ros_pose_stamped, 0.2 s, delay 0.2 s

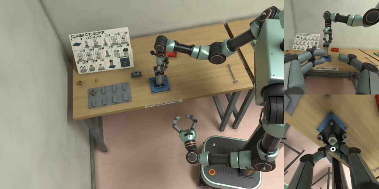R 593 -238 1043, 0 0 -100, -41 -91 0, 4, tips 0 -11 146, 12 8 147, -12 12 147. L 422 94 1080, 37 -92 11, -93 -37 0, 29, tips 0 24 129, 12 -23 131, -12 -23 131. Base. Camera 395 754 2317, 19 -52 -84, -97 -21 -9
right_pose: {position: {x: 0.5928, y: -0.2383, z: 1.0426}, orientation: {x: -0.978, y: 0.210, z: 0.003, w: 0.001}}
right_gripper: {position: 0.0039}
right_thumb: {thumb_x: 0.0000, thumb_y: -0.0113, thumb_z: 0.1461}
right_index: {index_x: 0.0115, index_y: 0.0076, index_z: 0.1473}
right_middle: {middle_x: -0.0115, middle_y: 0.0117, middle_z: 0.1471}
left_pose: {position: {x: 0.4216, y: 0.0944, z: 1.0804}, orientation: {x: 0.554, y: -0.375, z: 0.615, w: 0.418}}
left_gripper: {position: 0.0293}
left_thumb: {thumb_x: 0.0000, thumb_y: 0.0235, thumb_z: 0.1292}
left_index: {index_x: 0.0115, index_y: -0.0230, index_z: 0.1306}
left_middle: {middle_x: -0.0115, middle_y: -0.0227, middle_z: 0.1305}
base: {forward: 0.0000, left: 0.0000, turn_left: 0.000}

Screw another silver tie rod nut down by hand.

right_pose: {position: {x: 0.5938, y: -0.2393, z: 1.0421}, orientation: {x: -0.833, y: 0.553, z: 0.000, w: 0.000}}
right_gripper: {position: 0.0000}
right_thumb: {thumb_x: 0.0000, thumb_y: -0.0025, thumb_z: 0.1429}
right_index: {index_x: 0.0115, index_y: 0.0041, index_z: 0.1449}
right_middle: {middle_x: -0.0115, middle_y: 0.0049, middle_z: 0.1446}
left_pose: {position: {x: 0.4217, y: 0.0943, z: 1.0805}, orientation: {x: 0.553, y: -0.375, z: 0.615, w: 0.418}}
left_gripper: {position: 0.0290}
left_thumb: {thumb_x: 0.0000, thumb_y: 0.0236, thumb_z: 0.1292}
left_index: {index_x: 0.0115, index_y: -0.0224, index_z: 0.1308}
left_middle: {middle_x: -0.0115, middle_y: -0.0226, middle_z: 0.1301}
base: {forward: -0.0001, left: 0.0000, turn_left: 0.000}
